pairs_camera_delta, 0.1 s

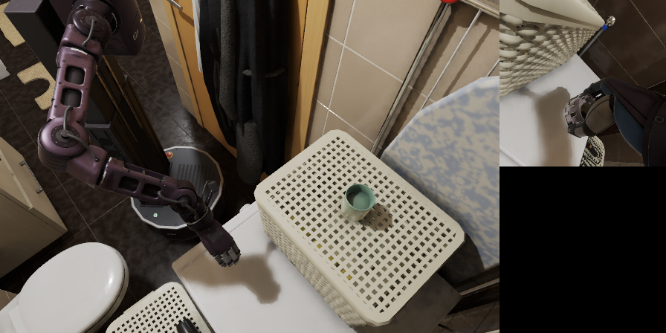R -60 210 869, 9 55 83, 70 56 -44, 53, tips 12 10 105, 18 75 106, 3 76 105, -10 73 102, -23 72 91. Camera 1011, -4 -51 -86

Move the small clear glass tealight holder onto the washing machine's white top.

position x=+3 y=+32 z=+53 rotation rx=-0.4 ry=+0.4 rz=+0.4 grip=-15 thumb thumb_x=-1 thumb_y=+16 thumb_z=-2 index index_x=+0 index_y=-6 index_z=+0 middle middle_x=+0 middle_y=-8 middle_z=+0 ring ring_x=+0 ring_y=-3 ring_z=+0
